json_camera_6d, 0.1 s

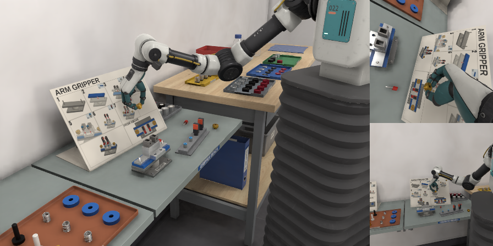R -177 -74 1218, 19 71 67, -83 49 -28, 16, tips 15 33 123, 23 65 125, 6 62 124, -10 43 56, -22 42 51. Base. Camera 591, -1 -91 -41
{"arm": {"position": [-0.177, -0.074, 1.218], "rotation": [0.528, 0.503, -0.684, -0.827, 0.486, -0.282], "gripper": 0.016, "thumb": [0.015, 0.033, 0.123], "index": [0.023, 0.065, 0.125], "middle": [0.006, 0.062, 0.124], "ring": [-0.010, 0.043, 0.056], "little": [-0.022, 0.042, 0.051]}, "base": [0.000, 0.000, 0.000]}

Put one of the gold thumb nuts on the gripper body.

{"arm": {"position": [-0.166, -0.053, 1.210], "rotation": [0.398, 0.539, -0.742, -0.889, 0.425, -0.168], "gripper": 0.001, "thumb": [0.018, 0.054, 0.115], "index": [0.021, 0.050, 0.120], "middle": [0.006, 0.055, 0.121], "ring": [-0.010, 0.043, 0.056], "little": [-0.021, 0.041, 0.052]}, "base": [0.000, 0.000, 0.000]}
